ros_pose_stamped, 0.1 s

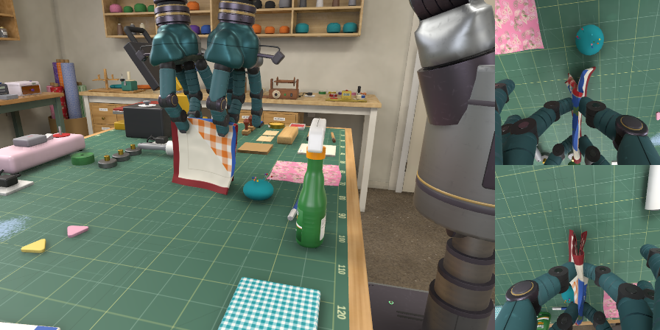R 214 -800 169, 3 9 -100, -99 13 -2, 0, tips 0 -13 232, 37 124 232, 0 15 234, -37 130 230. L 226 -687 170, -1 -12 -99, 99 -12 1, 0, tips 0 13 232, 37 -124 232, 0 -16 235, -37 -124 232. Camera 1010 -418 336, -92 -25 -31, -26 97 0
right_pose: {position: {x: 0.2139, y: -0.8000, z: 0.1686}, orientation: {x: -0.659, y: 0.750, z: 0.025, w: 0.042}}
right_gripper: {position: 0.0000}
right_thumb: {thumb_x: 0.0000, thumb_y: -0.0131, thumb_z: 0.2318}
right_index: {index_x: 0.0368, index_y: 0.1242, index_z: 0.2320}
right_middle: {middle_x: 0.0000, middle_y: 0.0147, middle_z: 0.2344}
right_ring: {ring_x: -0.0368, ring_y: 0.1301, ring_z: 0.2299}
left_pose: {position: {x: 0.2257, y: -0.6866, z: 0.1698}, orientation: {x: 0.747, y: 0.662, z: -0.043, w: 0.044}}
left_gripper: {position: 0.0000}
left_thumb: {thumb_x: 0.0000, thumb_y: 0.0126, thumb_z: 0.2324}
left_index: {index_x: 0.0368, index_y: -0.1243, index_z: 0.2323}
left_middle: {middle_x: 0.0000, middle_y: -0.0157, middle_z: 0.2348}
left_ring: {ring_x: -0.0368, ring_y: -0.1243, ring_z: 0.2318}

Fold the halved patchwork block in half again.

right_pose: {position: {x: 0.2025, y: -0.8064, z: 0.1940}, orientation: {x: -0.660, y: 0.750, z: 0.030, w: 0.043}}
right_thumb: {thumb_x: 0.0000, thumb_y: 0.0100, thumb_z: 0.2210}
right_index: {index_x: 0.0369, index_y: 0.1245, index_z: 0.2318}
right_middle: {middle_x: 0.0000, middle_y: -0.0194, middle_z: 0.2174}
right_ring: {ring_x: -0.0369, ring_y: 0.1254, ring_z: 0.2318}
left_pose: {position: {x: 0.2150, y: -0.6924, z: 0.1945}, orientation: {x: 0.748, y: 0.661, z: -0.047, w: 0.045}}
left_thumb: {thumb_x: 0.0000, thumb_y: -0.0119, thumb_z: 0.2206}
left_index: {index_x: 0.0369, index_y: -0.1244, index_z: 0.2322}
left_middle: {middle_x: 0.0000, middle_y: 0.0206, middle_z: 0.2172}
left_ring: {ring_x: -0.0369, ring_y: -0.1244, ring_z: 0.2317}
